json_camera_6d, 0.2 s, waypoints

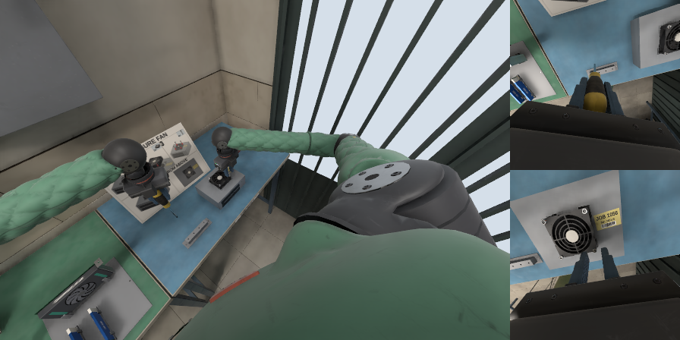R -125 9 822, -1 64 77, 58 -63 52, 24. L -322 97 585, 0 63 77, 91 -33 27, 29. Base. Head -38 50. Camera 774, 0 -64 -77
{"right": {"position": [-0.125, 0.009, 0.822], "rotation": [-0.814, -0.450, 0.367, 0.581, -0.625, 0.522], "gripper": 0.024}, "left": {"position": [-0.322, 0.097, 0.585], "rotation": [-0.425, -0.699, 0.575, 0.905, -0.330, 0.268], "gripper": 0.029}, "base": [0.000, 0.000, 0.000], "head": [-0.664, 0.872]}

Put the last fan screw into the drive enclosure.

{"right": {"position": [-0.123, -0.002, 0.820], "rotation": [-0.856, -0.413, 0.312, 0.517, -0.649, 0.559], "gripper": 0.024}, "left": {"position": [-0.322, 0.097, 0.585], "rotation": [-0.425, -0.699, 0.575, 0.905, -0.330, 0.268], "gripper": 0.000}, "base": [0.000, 0.000, 0.000], "head": [-0.664, 0.872]}
